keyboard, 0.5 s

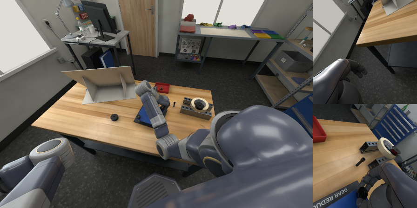R 40 574 455, 0 100 0, 97 0 25, 20, tips 15 27 124, 24 62 125, 5 62 126, -10 43 56, -22 42 51. L -596 494 17, 0 100 0, 50 0 -86, 73, tips 15 -3 125, 24 -91 126, 6 -91 126, -10 -40 66, -21 -39 60. Base. Head -30 50. Camera 1438, 0 76 65, 100 0 0

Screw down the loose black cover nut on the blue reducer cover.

R> f1 q25 z8 thumb -3 -22 5 index 2 14 4 middle 0 13 4
